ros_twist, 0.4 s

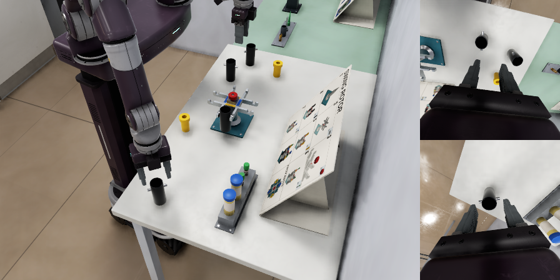R 370 -341 118, 0 0 -100, 61 79 0, 58. L 271 297 183, 0 0 -100, -17 99 0, 44. Base. Camera 858 -773 920, -39 56 -73, 84 55 -3

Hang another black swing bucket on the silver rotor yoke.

right_twist: {linear: {x: -0.001, y: -0.001, z: -0.014}, angular: {x: 0.00, y: 0.00, z: 0.02}}
right_gripper: {position: 0.058}
left_twist: {linear: {x: 0.000, y: 0.000, z: 0.000}, angular: {x: 0.00, y: 0.00, z: 0.00}}
left_gripper: {position: 0.044}
cmd_vel: {linear: {x: 0.000, y: 0.000}, angular: {z: 0.000}}
